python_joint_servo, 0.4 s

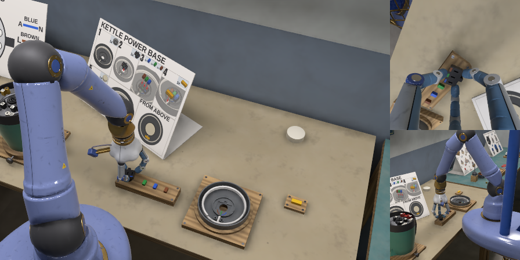R joints -38 27 -30 131 29 28 -28, 392 67 54, 0 0 -100, 98 22 0, 32, tips 0 -25 146, 20 12 146, -20 12 146. Torso joints 529. Base. Camera -231 -458 1117, 60 30 -74, 45 -89 1
arm.servo_j([-0.668, 0.468, -0.529, 2.291, 0.503, 0.491, -0.483])
arm.gripper.move(0.032)
arm.move_thumb(0.000, -0.025, 0.146)
arm.move_index(0.020, 0.012, 0.146)
arm.move_middle(-0.020, 0.012, 0.146)
torso.move(0.529)
base.move(0.000, 0.000, 0.000)

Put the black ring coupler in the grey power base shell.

arm.servo_j([-0.689, 0.447, -0.552, 2.289, 0.477, 0.514, -0.458])
arm.gripper.move(0.015)
arm.move_thumb(0.000, -0.022, 0.145)
arm.move_index(0.019, 0.009, 0.145)
arm.move_middle(-0.017, 0.010, 0.145)
